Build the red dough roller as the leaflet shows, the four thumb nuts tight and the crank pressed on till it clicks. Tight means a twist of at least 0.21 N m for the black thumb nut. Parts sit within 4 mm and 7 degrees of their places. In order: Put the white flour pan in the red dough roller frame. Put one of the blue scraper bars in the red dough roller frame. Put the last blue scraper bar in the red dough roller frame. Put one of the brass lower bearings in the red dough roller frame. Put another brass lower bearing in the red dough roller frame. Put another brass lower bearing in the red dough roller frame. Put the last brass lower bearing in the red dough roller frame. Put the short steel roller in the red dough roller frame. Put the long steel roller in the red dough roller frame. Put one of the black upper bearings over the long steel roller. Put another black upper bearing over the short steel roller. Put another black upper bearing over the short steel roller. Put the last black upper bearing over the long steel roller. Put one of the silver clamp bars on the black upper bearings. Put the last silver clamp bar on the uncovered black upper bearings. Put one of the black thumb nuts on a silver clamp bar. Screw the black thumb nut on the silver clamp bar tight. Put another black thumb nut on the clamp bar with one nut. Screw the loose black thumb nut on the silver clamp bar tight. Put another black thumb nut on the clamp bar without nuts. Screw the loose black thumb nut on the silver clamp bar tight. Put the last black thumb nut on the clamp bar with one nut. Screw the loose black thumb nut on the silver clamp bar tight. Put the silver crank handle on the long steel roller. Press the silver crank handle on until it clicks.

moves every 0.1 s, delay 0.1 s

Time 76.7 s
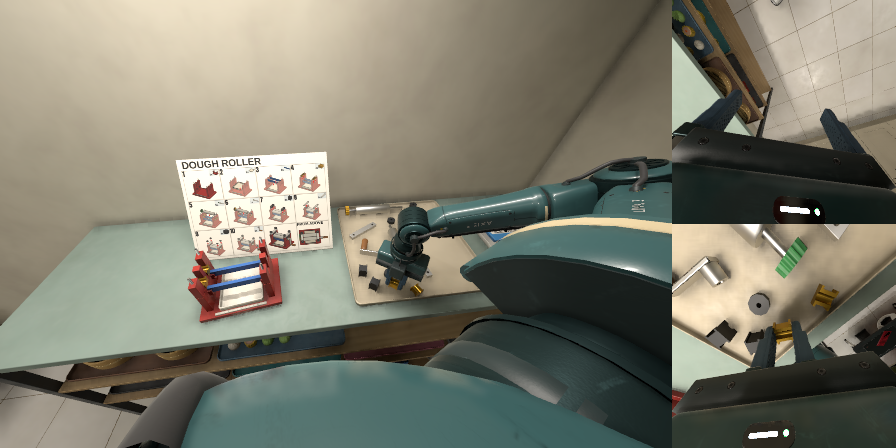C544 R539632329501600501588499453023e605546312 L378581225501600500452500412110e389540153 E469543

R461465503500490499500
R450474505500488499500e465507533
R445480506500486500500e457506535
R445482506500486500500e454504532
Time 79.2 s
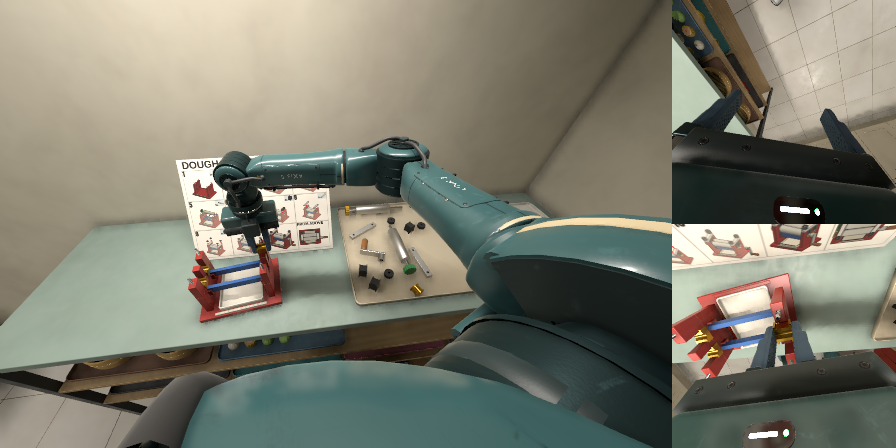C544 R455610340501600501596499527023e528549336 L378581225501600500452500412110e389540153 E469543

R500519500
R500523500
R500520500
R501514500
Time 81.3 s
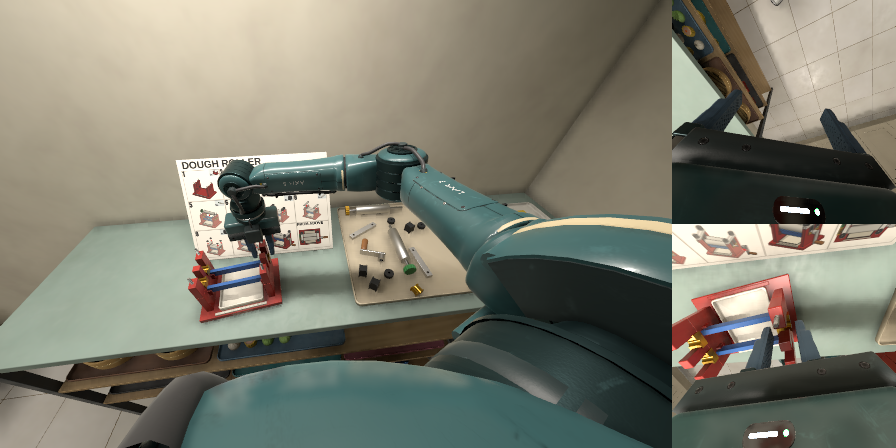C544 R456611340500600501596499527032e529550336 L378581225501600500452500412110e389540153 E469543

R543481496500502500500
R557500495
R560511494499502500500
R560516492499503499500
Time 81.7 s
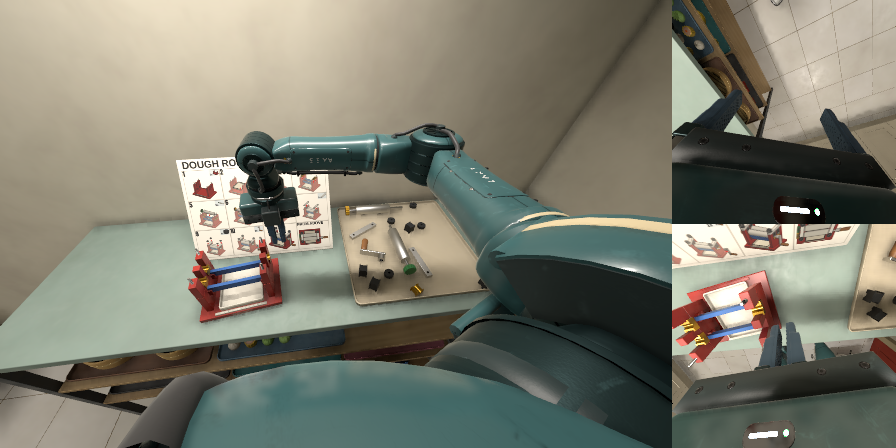C544 R471600338500600502597499525004e545546339 L378581225501600500452500412110e389540153 E469543

R560517492500503499500
R561516492500502500500
R561514493499502500500
R561514493499502499500
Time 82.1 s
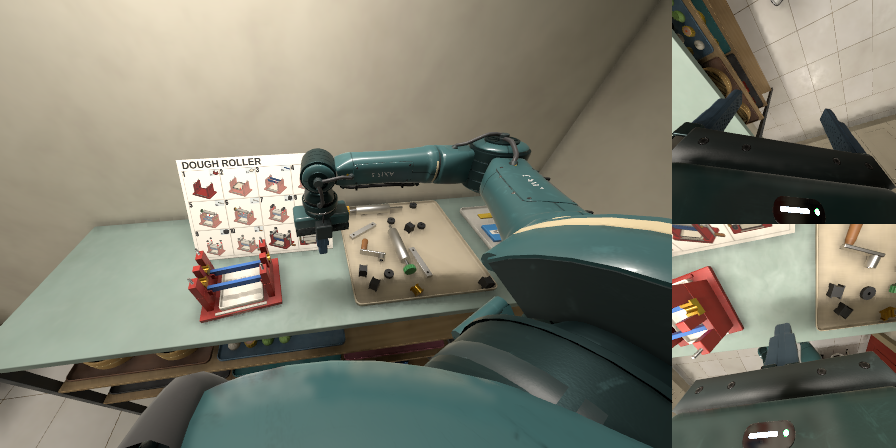C544 R494606336500600502598499521000e571548335 L378581225501600500452500412110e389540153 E469543

R561514493500502499500
R561514493500502500500
R560514494500502500500
R559514493499503499500
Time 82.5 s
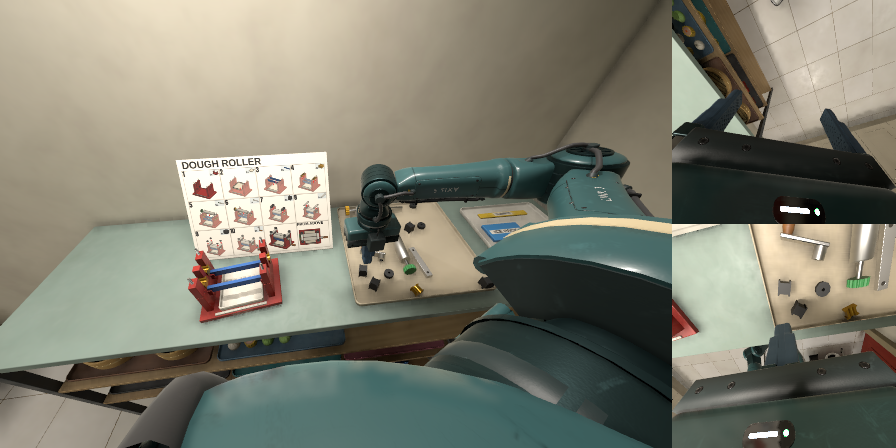C544 R524613332500600501598500518000e596546321 L378581225501600500452500412110e389540153 E469543

R556514492
R551516493500502500500
R545520495
R531520497500501500500
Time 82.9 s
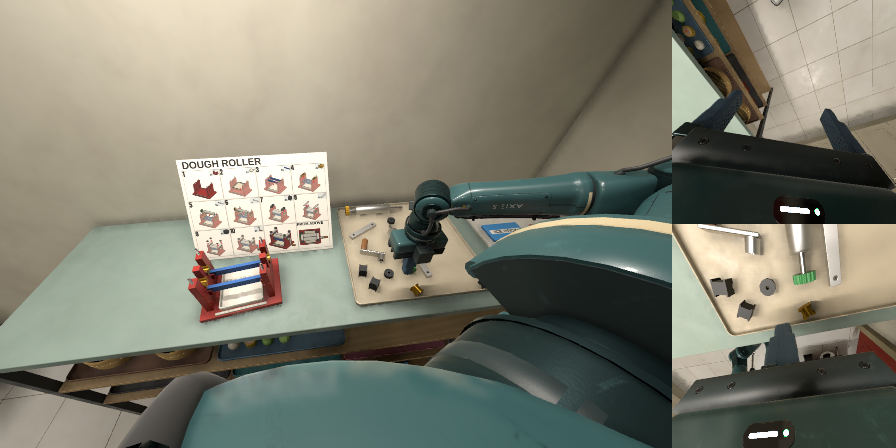C544 R548619329500600501599499515000e612540303 L378581225501600500452500412110e389540153 E469543

R516517499
R505510500
hold
R500500500
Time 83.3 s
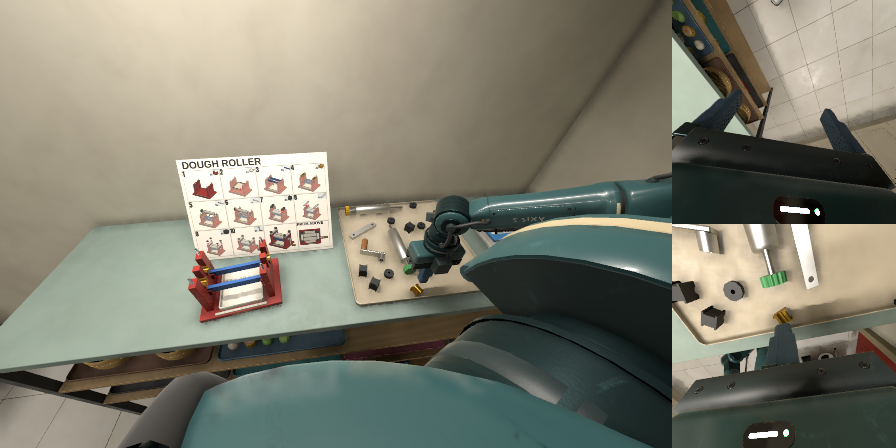C544 R557626328500600501599500514000e615537298 L378581225501600500452500412110e389540153 E469543

hold
R500501500
R499509500
R498518499500501499500
R498521499
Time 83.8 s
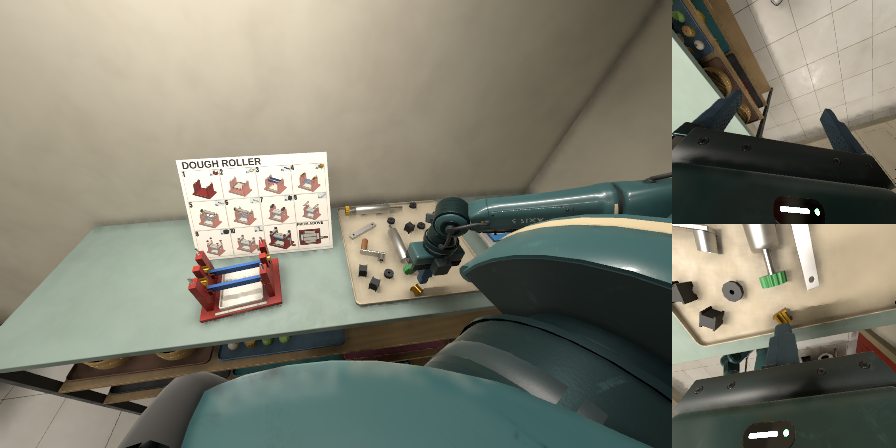C544 R557628328501600501599499514000e615538299 L378581225501600500452500412110e389540153 E469543

R499519499
R500511499
R500504499
hold
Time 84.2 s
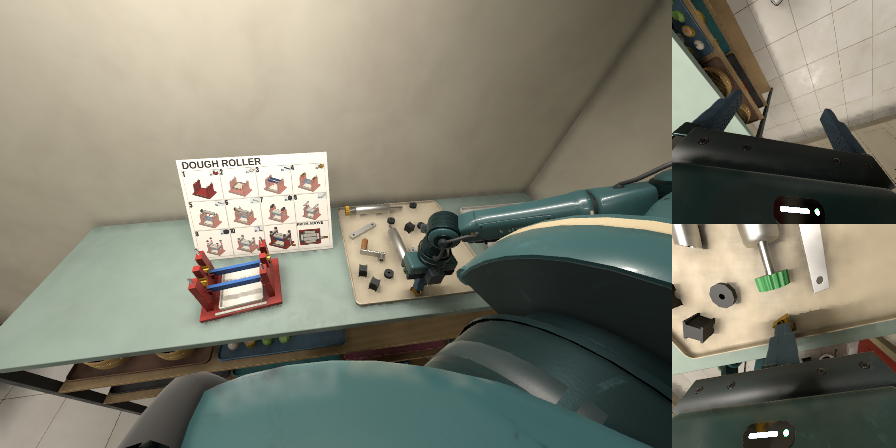C544 R557635328501600501599499513000e613540302 L378581225501600500452500412110e389540153 E469543

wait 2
R500500500
R500501500
R500502500
R500502500
R500502500
